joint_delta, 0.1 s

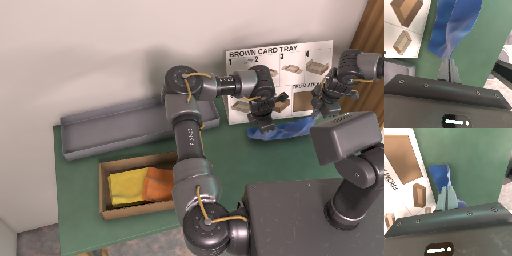R joints 107 23 -121 95 -56 8 61, 587 -175 159, 14 10 -98, -97 -20 -16, 2. L joints 98 11 -102 98 -67 -5 -81, 546 24 160, 20 -18 -96, -96 -22 -16, 2. Torso joints 802. Base. Camera -242 295 1203, 61 -2 -79, -6 -100 -2

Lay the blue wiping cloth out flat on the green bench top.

R479526499565514434527499 L477488487543499445545503
